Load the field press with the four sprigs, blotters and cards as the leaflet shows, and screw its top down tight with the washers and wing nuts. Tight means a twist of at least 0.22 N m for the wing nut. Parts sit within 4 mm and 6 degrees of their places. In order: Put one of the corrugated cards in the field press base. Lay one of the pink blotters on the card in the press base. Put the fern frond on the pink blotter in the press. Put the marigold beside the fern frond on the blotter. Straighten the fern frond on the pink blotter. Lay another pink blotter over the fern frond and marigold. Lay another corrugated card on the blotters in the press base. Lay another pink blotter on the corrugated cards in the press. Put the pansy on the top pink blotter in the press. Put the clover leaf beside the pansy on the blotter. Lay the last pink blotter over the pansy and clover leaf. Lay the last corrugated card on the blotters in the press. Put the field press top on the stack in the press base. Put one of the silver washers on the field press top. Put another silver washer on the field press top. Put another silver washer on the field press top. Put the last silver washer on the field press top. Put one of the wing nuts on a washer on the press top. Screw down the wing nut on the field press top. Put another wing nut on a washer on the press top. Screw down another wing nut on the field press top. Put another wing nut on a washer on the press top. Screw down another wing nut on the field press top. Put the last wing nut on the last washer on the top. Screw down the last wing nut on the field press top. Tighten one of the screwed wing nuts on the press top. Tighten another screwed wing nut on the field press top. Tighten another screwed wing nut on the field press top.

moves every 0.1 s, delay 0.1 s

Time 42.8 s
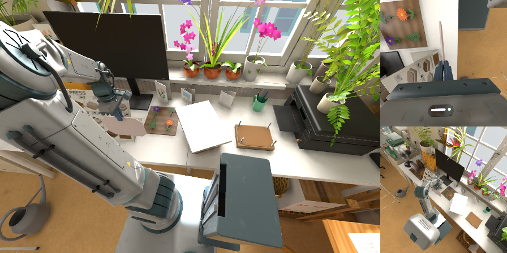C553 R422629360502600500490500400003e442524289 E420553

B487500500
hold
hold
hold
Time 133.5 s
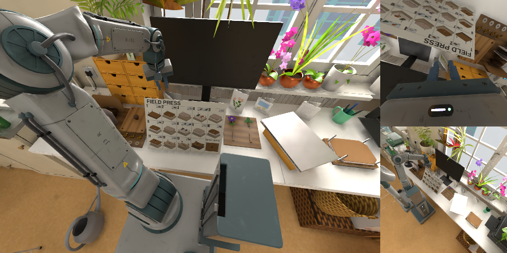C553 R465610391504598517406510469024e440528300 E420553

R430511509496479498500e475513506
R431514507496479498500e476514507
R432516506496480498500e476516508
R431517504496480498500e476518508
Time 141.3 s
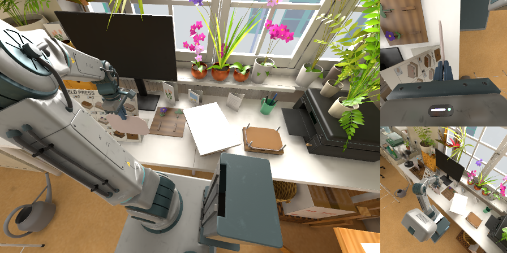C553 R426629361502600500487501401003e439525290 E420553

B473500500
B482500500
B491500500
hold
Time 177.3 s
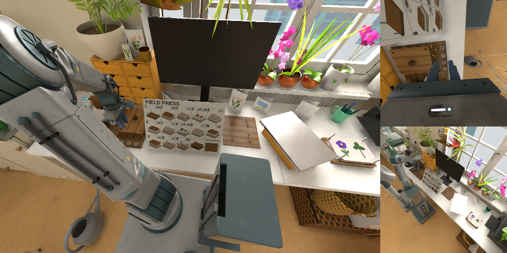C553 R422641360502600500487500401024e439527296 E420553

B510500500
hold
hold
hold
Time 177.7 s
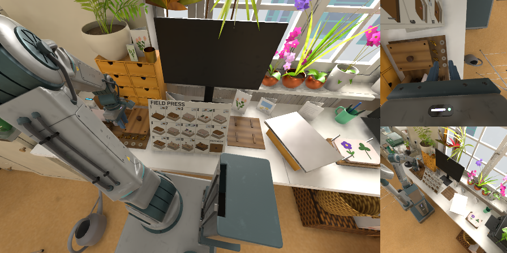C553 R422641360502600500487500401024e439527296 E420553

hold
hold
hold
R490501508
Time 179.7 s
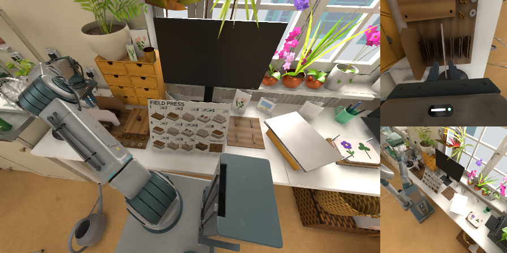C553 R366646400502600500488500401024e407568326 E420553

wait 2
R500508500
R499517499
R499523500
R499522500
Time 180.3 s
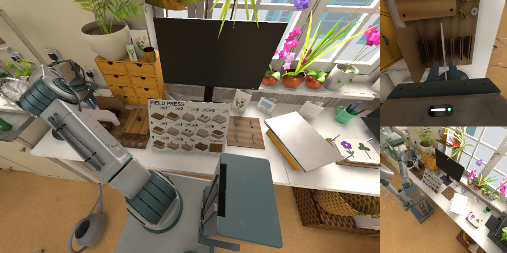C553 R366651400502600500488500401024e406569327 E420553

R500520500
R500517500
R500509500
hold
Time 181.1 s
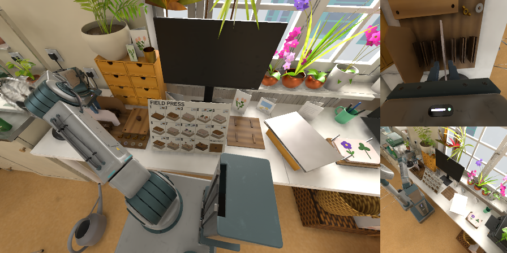C553 R366659400502600500488500401007e405573328 E420553

hold
hold
hold
R499484500
R500467498
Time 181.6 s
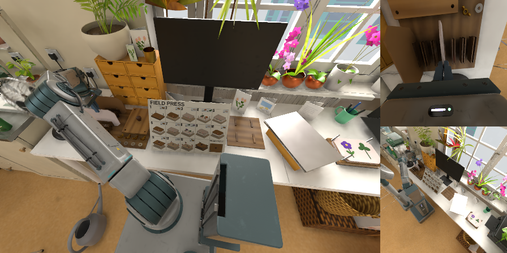C553 R366659400502600499488500401003e405573328 E420553

R507451491
R516448480
R528456463e516448462
R538468452
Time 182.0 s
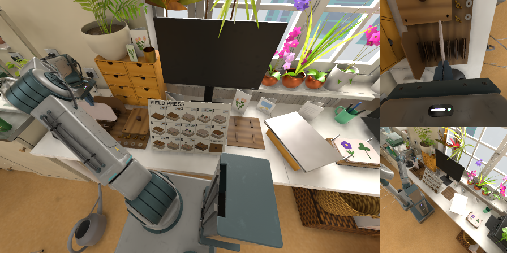C553 R370639395502600500488501401003e409561322 E420553

R548479450
R555483456
R563490462
R567494466
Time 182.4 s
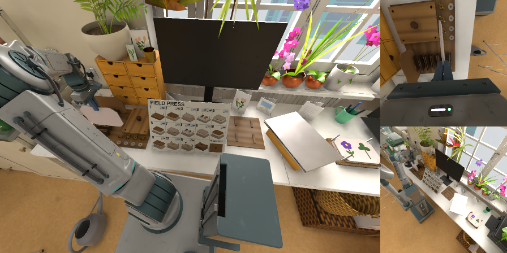C553 R390631376502600500488501401003e421540305 E420553

R568498468
R563499472e542476479
R550500478e533484483
R534499485
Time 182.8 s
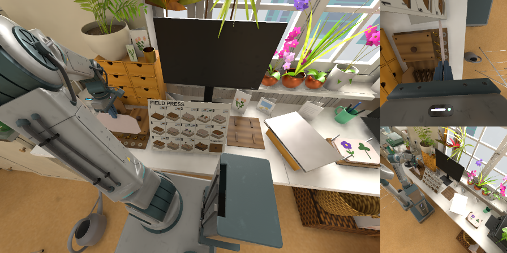C553 R416630363502600500488500401003e439526295 E420553

R518499493
hold
hold
R500500500
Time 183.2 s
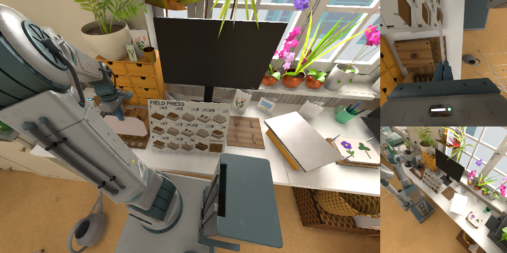C553 R423630360502600500488500401003e446524292 E420553

hold
R500500500 B496500500
B488500500
B478500500
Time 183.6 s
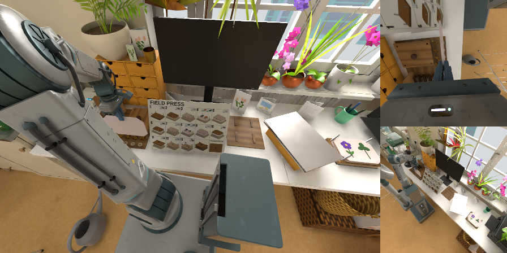C553 R424630360503600500488500401003e447524291 E420553

B469500500
B461500499
B453500499
B446500499
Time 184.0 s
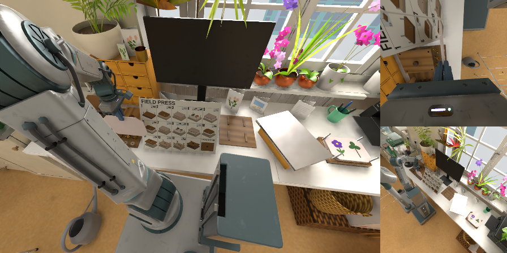C553 R423630360503600500488500401003e447524292 E420553

B441500499
B436500499
B432500499
B428500499
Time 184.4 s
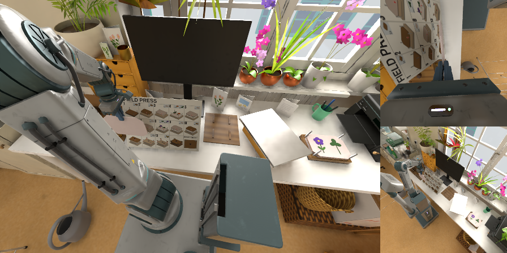C553 R423630360502600500488500401003e446524292 E420553

B427500499
B426500499
B427500499
B429500499
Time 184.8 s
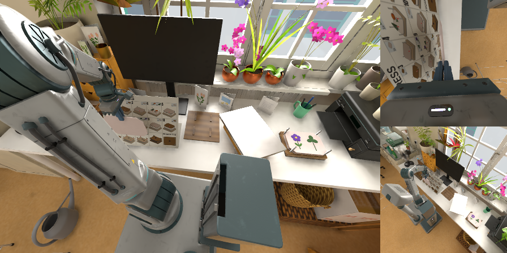C553 R423630360502600500488500401003e446524292 E420553

B432500499
B436500499
B441500499
B447500499
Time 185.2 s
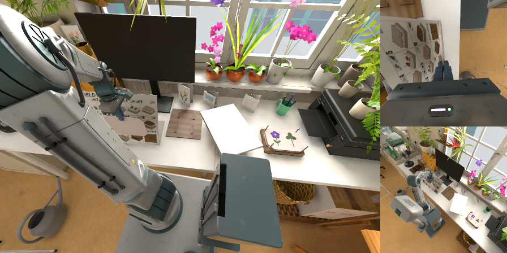C553 R423630360502600500488500401003e443524292 E420553

B454500499
B462500499
B470500500
B479500500
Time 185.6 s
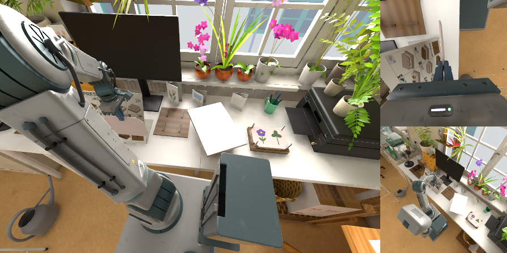C553 R423630360502600500488500401003e444524292 E420553

B488500500
hold
hold
hold
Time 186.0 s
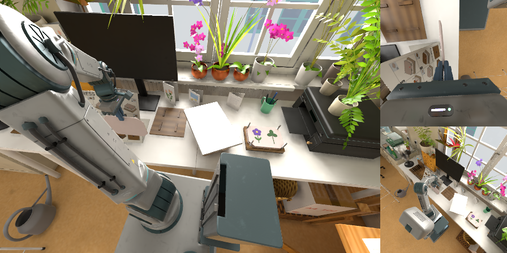C553 R423630360502600500488500401003e446524292 E420553

hold
hold
R514498502500501500500
R531497504501502500500
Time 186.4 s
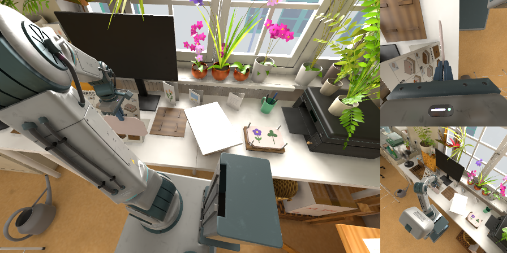C553 R424630360502600500488500401003e446524292 E420553

R552496507501504500500
R565495509501507500500
R569493510502510500500
R570492509503512499500
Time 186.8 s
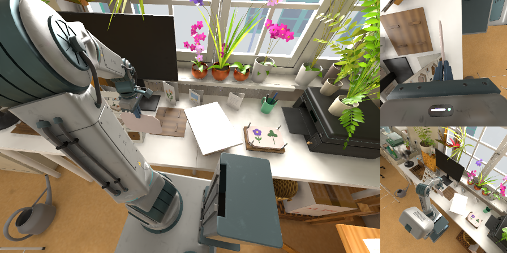C553 R446628363502600501481502402003e455521291 E420553

R570493509504515499500
R570494510505518500500
R570495512506522501500
R570496512507526501500
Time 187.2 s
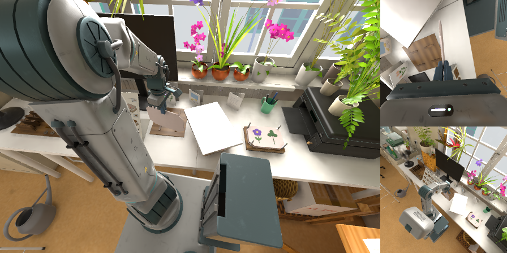C553 R474625367502600507459507409003e464520290 E420553

R568496512508530502500
R567496513509532503500
R565496513509533504500e495506523
R562495513509534505500e496507528
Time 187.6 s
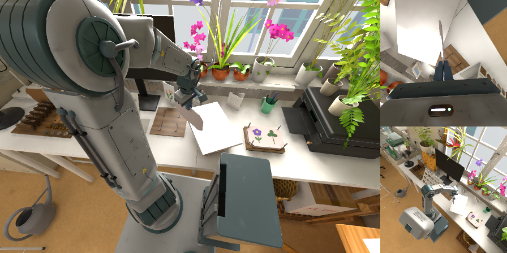C553 R502624372503599517424513436003e466521295 E420553

R559496513510534507500
R559497513510534508500
R558498512510533509500
R558496512510532509500
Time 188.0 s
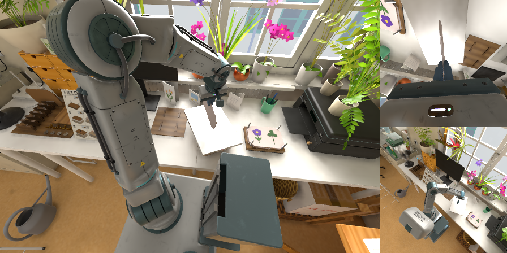C553 R526623377504596528402509481003e467524307 E420553

R558496511510532510500
R558497510510532512500
R557499508511531513500e528519531
R557501505511531514500
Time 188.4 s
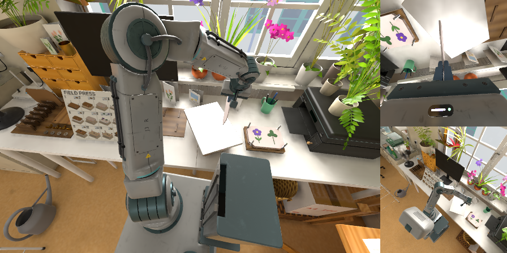C553 R550622381504592539404493527003e475530321 E420553

R555504499511531515500
R554507493511530515500
R552510487511529516500
R549513482511529518500
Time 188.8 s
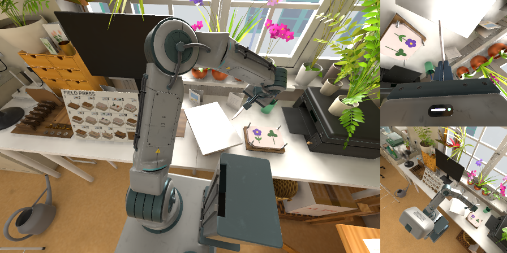C553 R572624381505586551428467562003e490538330 E420553

R548517475511528519500
R547521469511527519500
R545523465512526520500
R543525465513525520500e548526494
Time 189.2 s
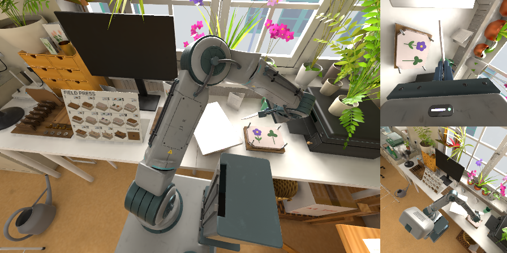C553 R594632369505577564475439575003e513548331 E420553

R537531469516520517500
R528538475518514513500
R516542482520508507500
R506542488520504502500
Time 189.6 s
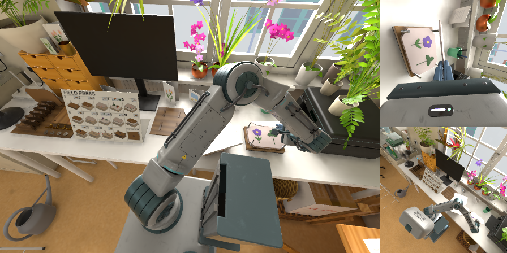C553 R606644359506563577504422563003e529557328 E420553

R501535494516502499500
R499525496512501499500
R499513498
hold
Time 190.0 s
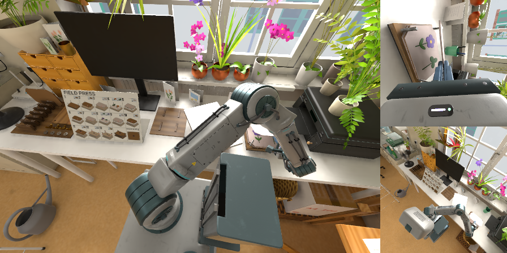C553 R607658356508545589505411545003e542569323 E420553

hold
R499500500
hold
R500500500501500500500
hold
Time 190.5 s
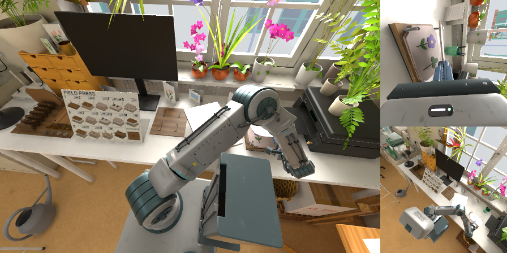C553 R607658356508545589505411545003e543570323 E420553

hold
R500507503500499500500
R500514507
R501517510
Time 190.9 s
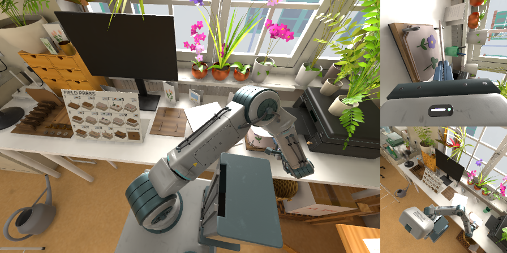C553 R607660357507545589505410544003e544571323 E420553

R502513510
R502509509
R501506508
R500503505
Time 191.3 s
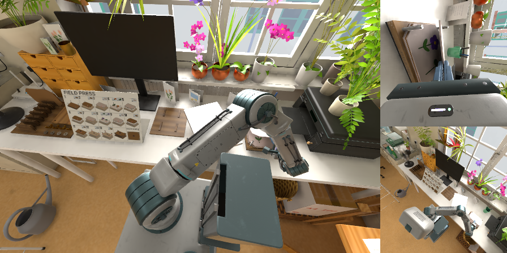C553 R607665361507545589505411544003e545576325 E420553

hold
hold
hold
R501502505500500500538
hold
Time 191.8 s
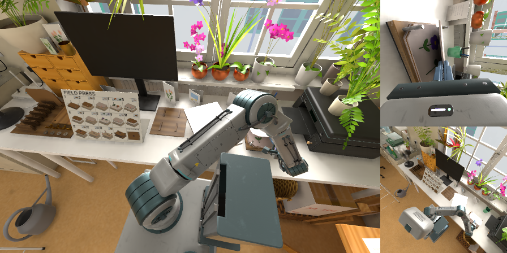C553 R607665361507544589505410544003e545576325 E420553

hold
hold
R500499499500500500534
hold
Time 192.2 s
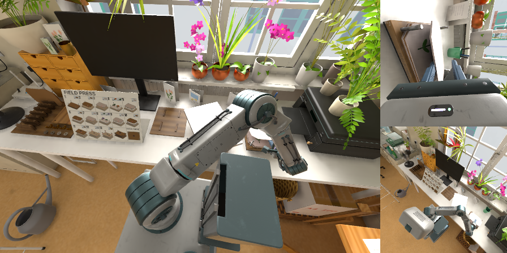C553 R607666362507544589505410544070e545577325 E420553

R500499499
hold
R500500499500501500535
hold
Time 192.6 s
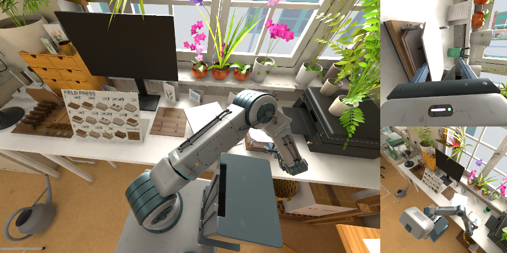C553 R607666362507544589505410544089e545577325 E420553

hold
hold
R499500498
R499501493
R499498487498499500500
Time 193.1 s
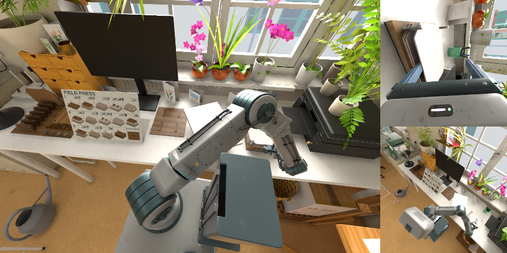C553 R607666361508544589505410544110e545576325 E420553

R499493484495499500500
R499484487489500501500
R499473492480500502500e471470514
R498465497473500503500
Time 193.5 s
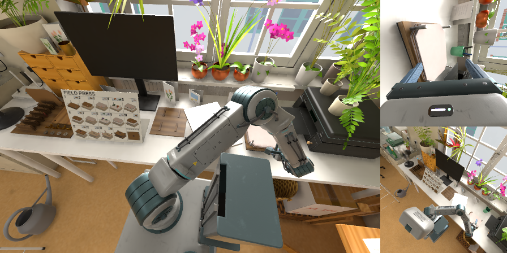C553 R607662356507554584506416554110e543572325 E420553

R499463498471500503500
R500468498474500502500
R501476498481500501500
R500486499488501501500
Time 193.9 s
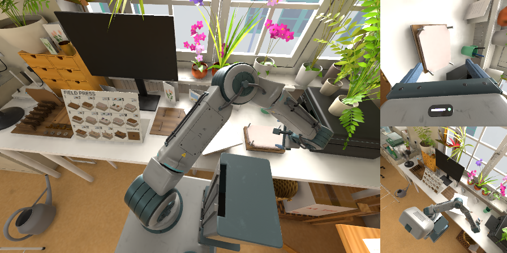C553 R607648355504581558508442581110e528561332 E420553

R500494499
hold
hold
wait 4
B504500500
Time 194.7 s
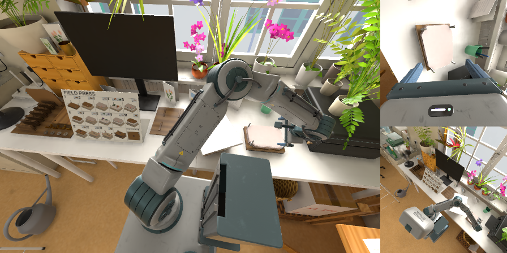C553 R607645355504585552509448585110e525560334 E420553

B510500499
R499499500 B519500499
B527500499
B534500499
